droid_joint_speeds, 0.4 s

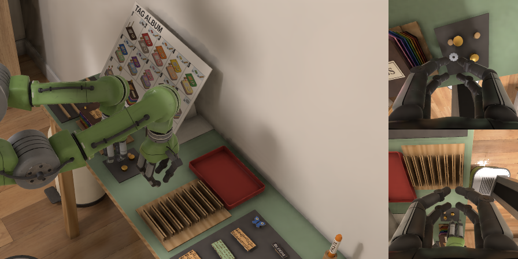R joints 1 -26 82 47 133 130 -52, 476 -204 161, 0 0 -100, -100 -7 0, 7, tips 19 -12 146, 18 12 147, -18 12 147, -18 -12 147. L joints -24 -7 44 54 36 -111 139, 460 28 27, 0 0 -100, -20 -98 0, 15, tips 19 15 147, 18 -15 147, -18 -15 146, -18 15 146. Torso joints 788. Base. Camera -11 -1001 1239, 43 58 -70, 84 -53 8

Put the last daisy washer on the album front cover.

[0.00, 0.00, 0.00, 0.00, 0.00, 0.00, 0.00, 0.94, 0.000, 0.000, 0.000, 0.000, 0.000, 0.000, 0.000, 0.000, 0.000, 0.000, 0.000, 0.000, 0.00, 0.03, -0.07, -0.04, -0.05, 0.11, -0.05, 0.88, 0.000, 0.000, 0.000, 0.000, 0.000, 0.000, 0.000, 0.000, 0.000, 0.000, 0.000, 0.000, 0.000, 0.000, 0.000, 0.000]
